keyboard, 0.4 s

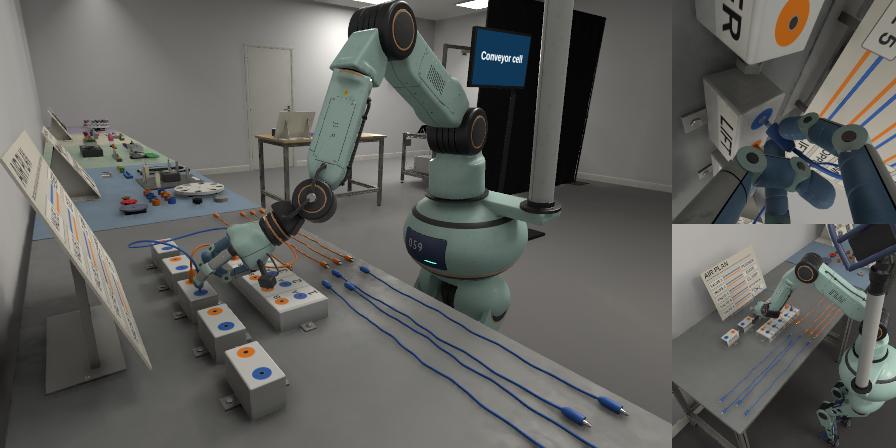R -243 313 665, -83 55 -13, -53 -84 -13, 18, tips 0 28 103, 11 -2 142, -11 -3 142. Base. Camera 390, 0 30 95, 100 -1 0

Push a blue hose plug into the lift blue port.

> f13 w1 x2
